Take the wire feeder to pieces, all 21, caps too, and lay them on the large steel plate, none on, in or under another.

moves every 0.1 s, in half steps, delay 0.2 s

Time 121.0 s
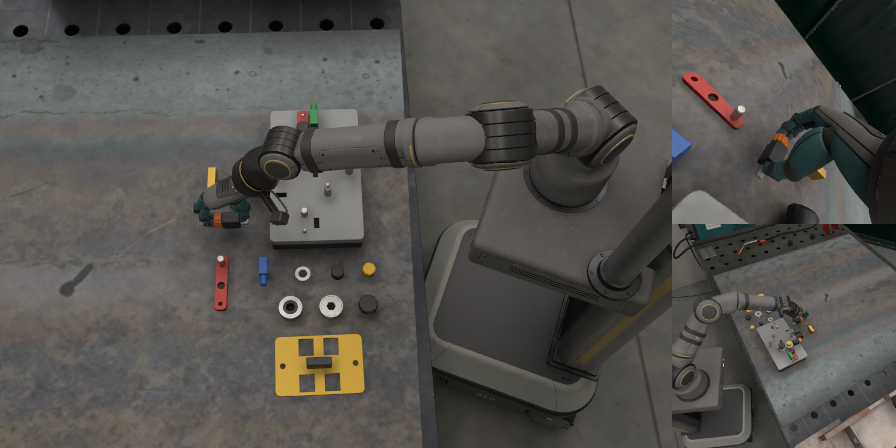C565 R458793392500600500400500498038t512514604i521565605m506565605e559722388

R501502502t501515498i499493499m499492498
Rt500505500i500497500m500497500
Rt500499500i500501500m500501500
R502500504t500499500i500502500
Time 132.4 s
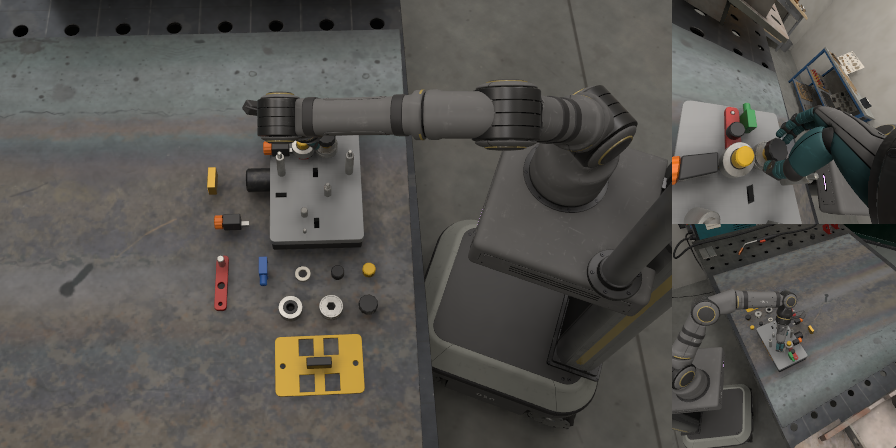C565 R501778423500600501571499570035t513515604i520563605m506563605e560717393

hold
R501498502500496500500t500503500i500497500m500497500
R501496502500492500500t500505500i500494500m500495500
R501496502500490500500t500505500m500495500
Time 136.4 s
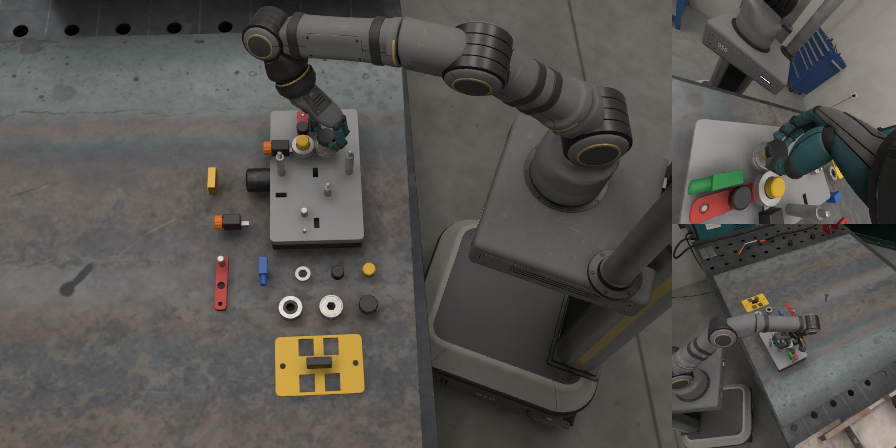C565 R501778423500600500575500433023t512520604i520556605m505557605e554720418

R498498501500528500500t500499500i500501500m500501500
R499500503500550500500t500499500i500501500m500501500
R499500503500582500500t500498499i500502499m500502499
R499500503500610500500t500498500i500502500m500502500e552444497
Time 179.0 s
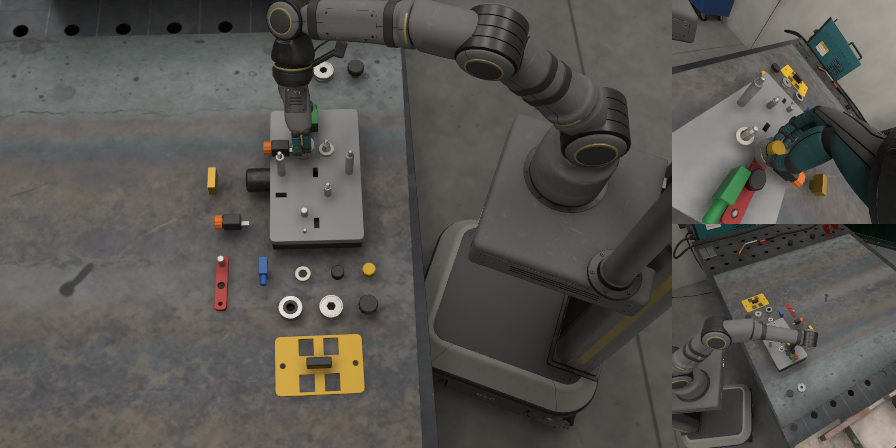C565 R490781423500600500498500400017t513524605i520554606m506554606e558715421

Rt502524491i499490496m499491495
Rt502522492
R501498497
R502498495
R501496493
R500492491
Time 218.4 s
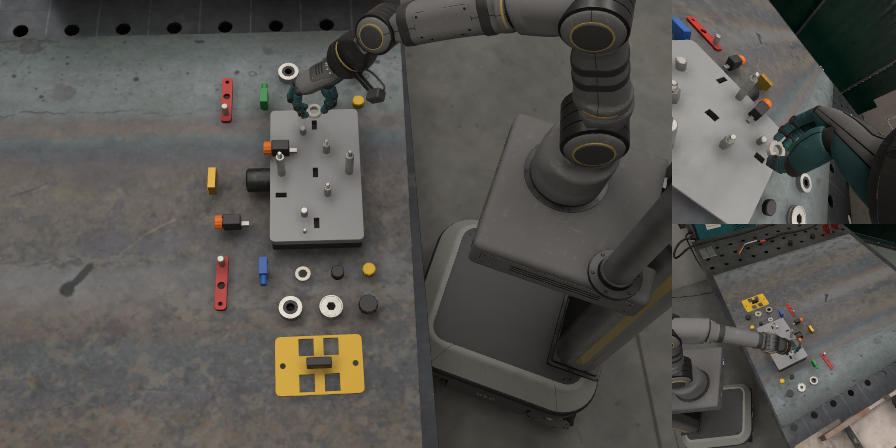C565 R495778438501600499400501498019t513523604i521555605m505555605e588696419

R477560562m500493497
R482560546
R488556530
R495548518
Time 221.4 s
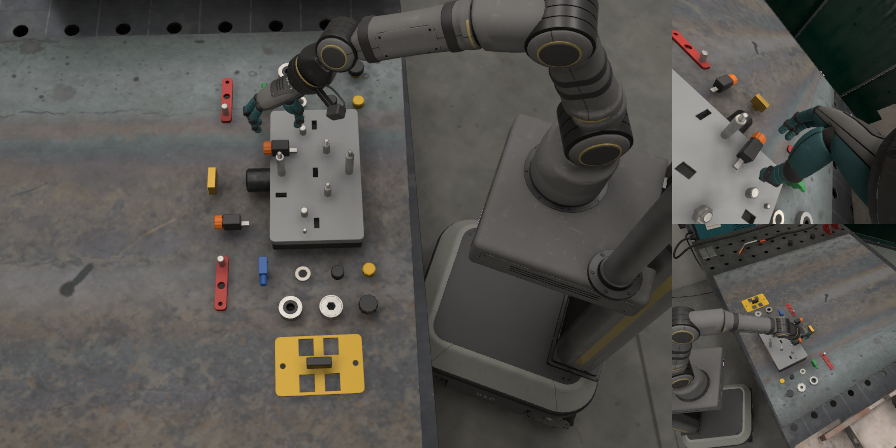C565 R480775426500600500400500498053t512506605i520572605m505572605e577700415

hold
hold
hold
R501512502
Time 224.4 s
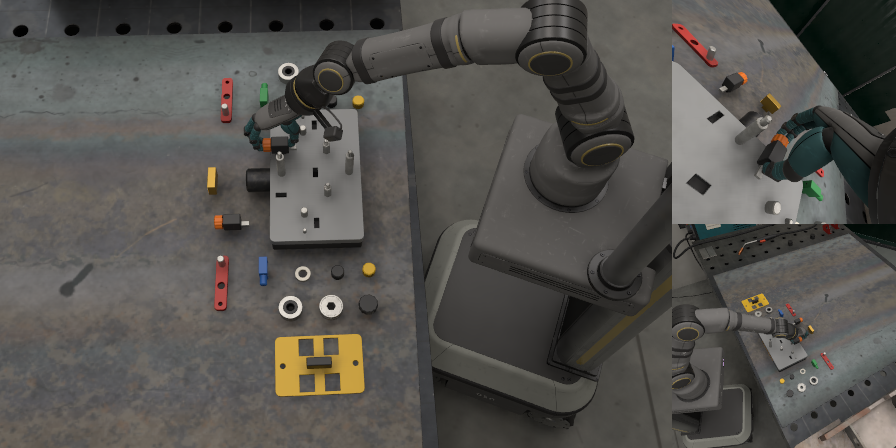C565 R479782423500600500400500498038t513513604i520564605m505564605e575701414

R418522537
R418534537
R431542531
R446546526
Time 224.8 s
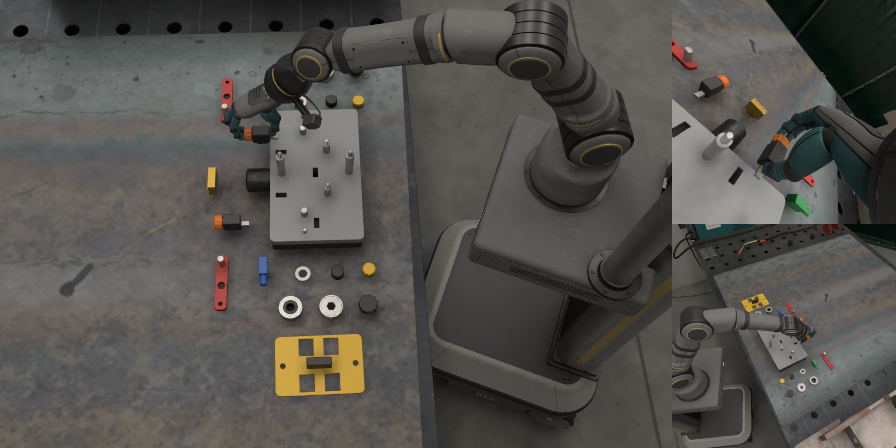C565 R469780427500600500400500498038t513513604i520564605m505564605e567706415

R468548516
R486544509
R497536504
R500524500
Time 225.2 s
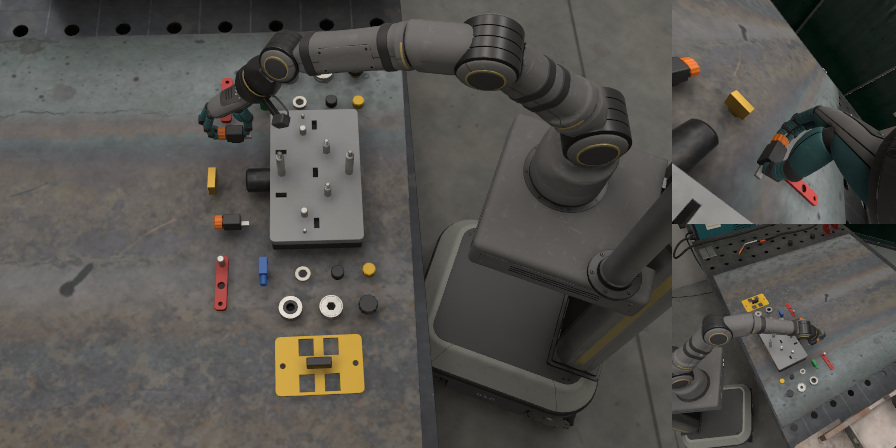C565 R458788432500600500400500498038t513513604i520564605m505564605e557716418

R501514502
hold
hold
hold
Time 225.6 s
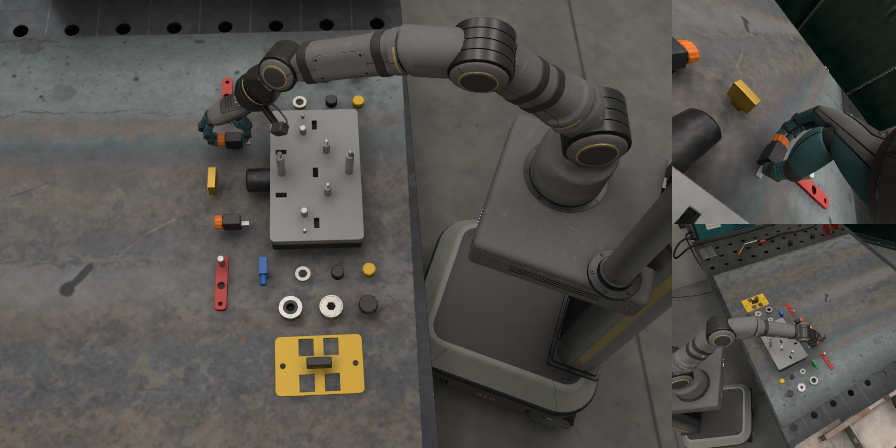C565 R458793432500600500400500498038t513513604i520564605m505564605e555718419

R500500500t500510499i500495500m500495499
Rt500499500i500499500m500499500
Ri500501500m500501500
Rt500499500i500502500m500502500
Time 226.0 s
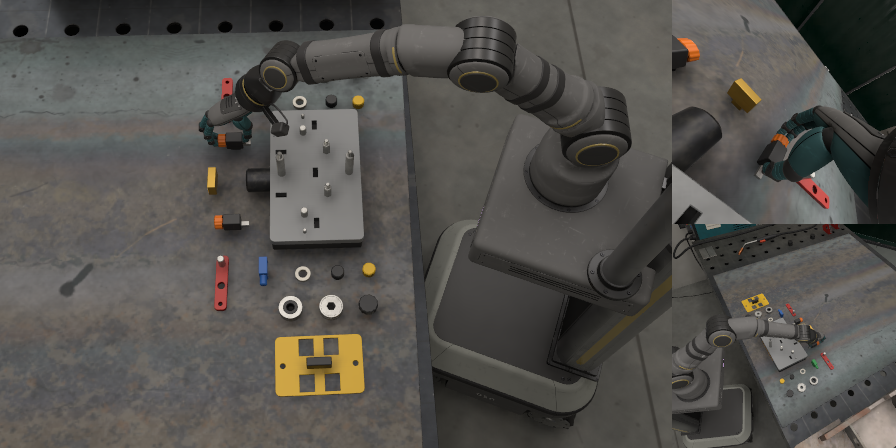C565 R458794432500600500400500498039t513513604i520565605m505565605e555718419

R501498502t500499500i500503500m500503500
R501494502t500498500i500503500m500503500
R501482502t500492500i500508500m500508500
R501466502t500488500i500513500m500513500
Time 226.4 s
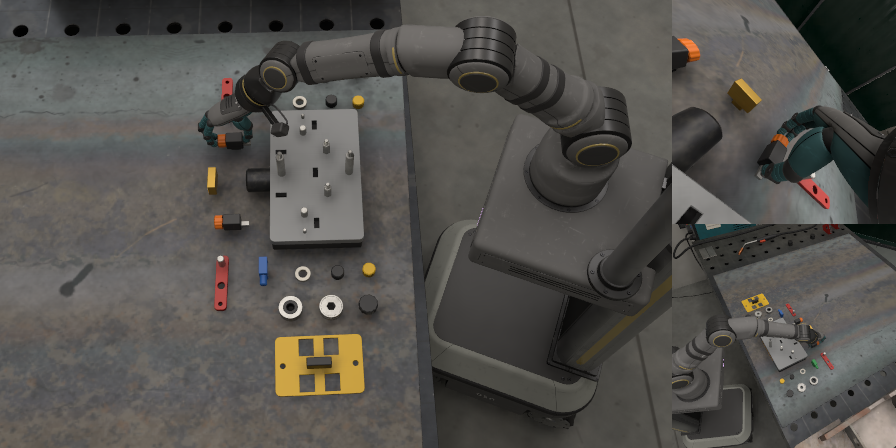C565 R458794432500600500400500498044t513510604i520567605m505567605e555718419

R507444505t500484500i500517500m500517500
R517424512t500485499i500513500m500516500
R538412524i500509499
R557410537i500504499
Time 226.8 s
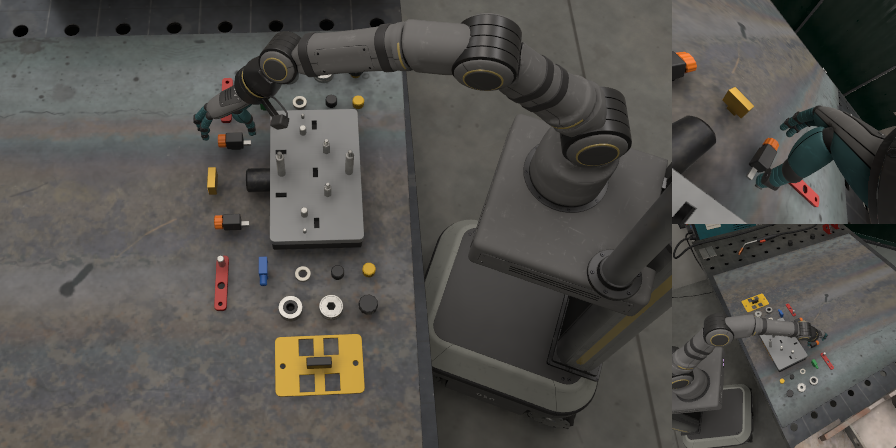C565 R458787432500600500400500498073t512496605i520583606m506582606e557716418

R573412547
R580416552
R583422553
R584426555
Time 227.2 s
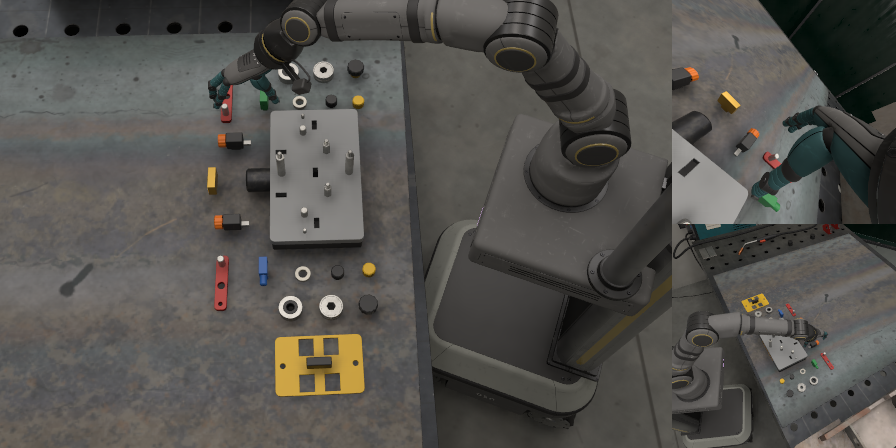C565 R469770439499600500400499498080t512490603i520589604m506589605e566707419

R580432552
R574440549
R567452543
R559462540
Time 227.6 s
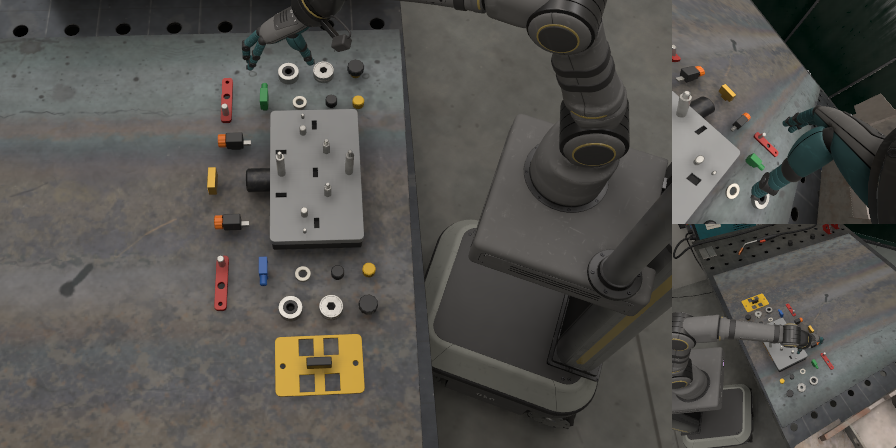C565 R484757448499600500400499498080t512490603i520589604m506589605e580699421

R549480534
R540494528
R523500516
R511500508
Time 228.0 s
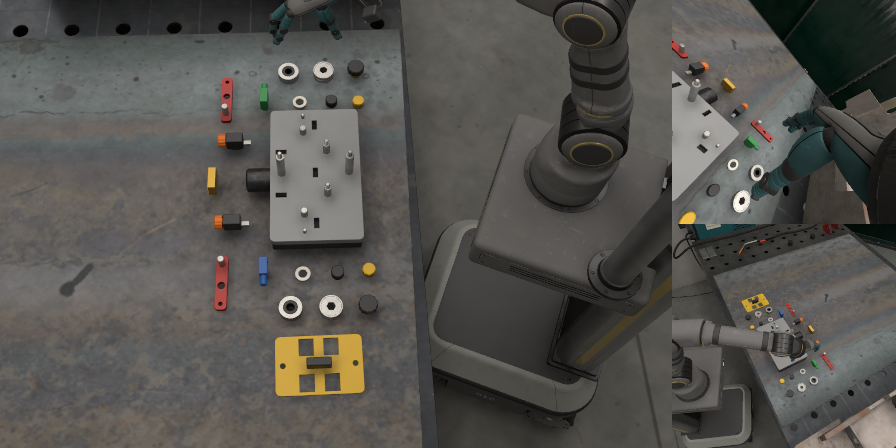C565 R494751455499600500400499498080t512490603i520589604m506589605e588696421

hold
hold
hold
hold
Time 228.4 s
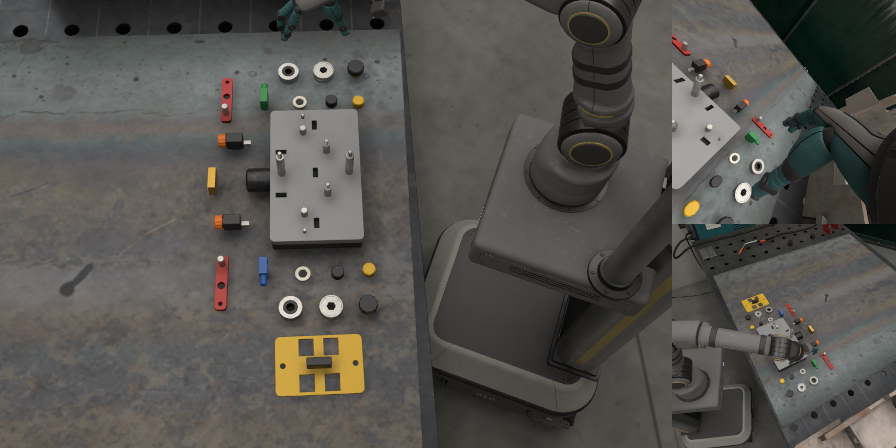C565 R496751456500600500400500498080t512490603i520589604m506589605e590696421

hold
hold
hold
hold
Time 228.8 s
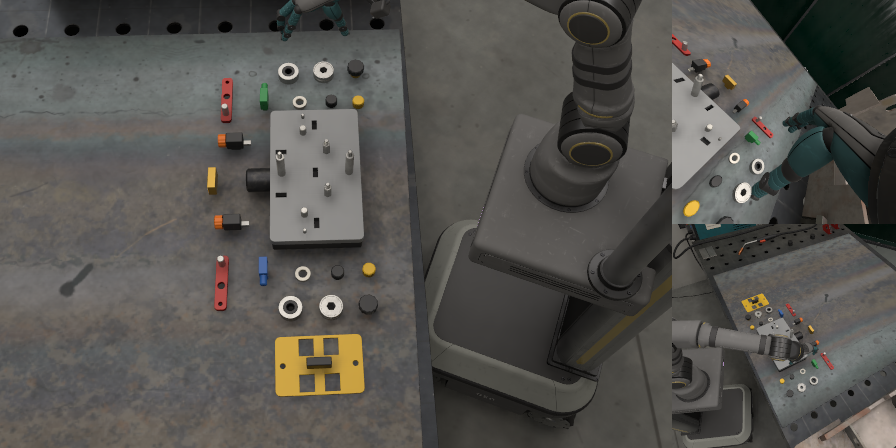C565 R496751456500600500400500498080t512490603i520589604m506589605e590696421

hold
hold
hold
hold
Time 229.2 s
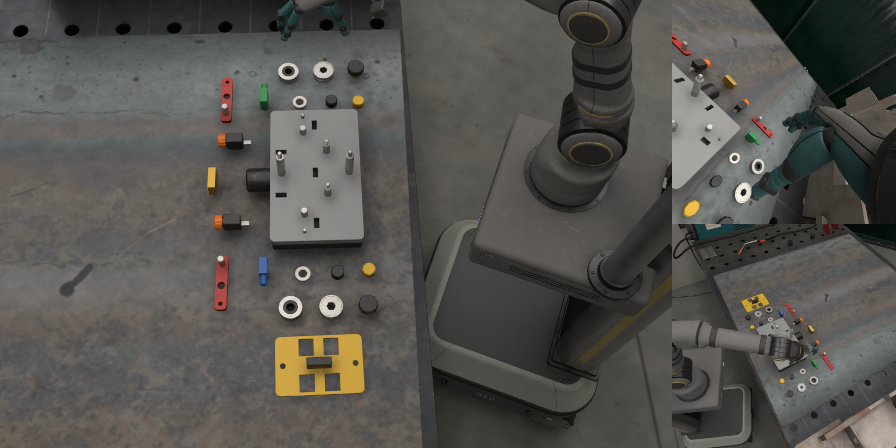C565 R496751456500600500400500498080t512490603i520589604m506589605e590696421

done
